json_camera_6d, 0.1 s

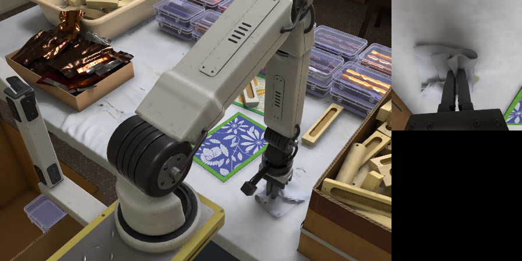R 186 150 1033, 2 74 68, -78 -41 48, 4. Camera 1580, -2 -74 -68
{"arm": {"position": [0.186, 0.150, 1.033], "rotation": [-0.629, 0.535, -0.564, -0.777, -0.412, 0.476], "gripper": 0.004}}

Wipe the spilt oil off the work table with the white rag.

{"arm": {"position": [0.197, 0.143, 1.043], "rotation": [-0.630, 0.539, -0.560, -0.777, -0.412, 0.477], "gripper": 0.000}}
